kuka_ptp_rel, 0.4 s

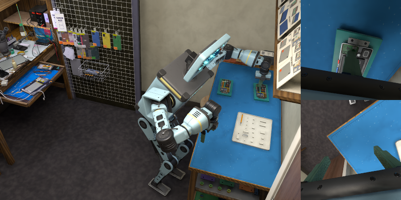R joints 129 51 -77 124 -71 104 -104, 389 -212 1056, 0 0 -100, 0 100 0, 110. L joints 87 90 -66 81 91 -84 -75, 391 665 890, 0 0 -100, 91 41 0, 0. Torso joints 398. Base. Camera 850 -1358 2329, -47 60 -65, 79 61 0

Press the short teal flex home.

R: PTP_REL {A1 -0.01, A2 0.07, A3 0.00, A4 0.06, A5 0.00, A6 -0.02, A7 -0.01}
L: PTP_REL {A1 0.36, A2 0.14, A3 0.56, A4 0.37, A5 -0.13, A6 -0.90, A7 0.26}
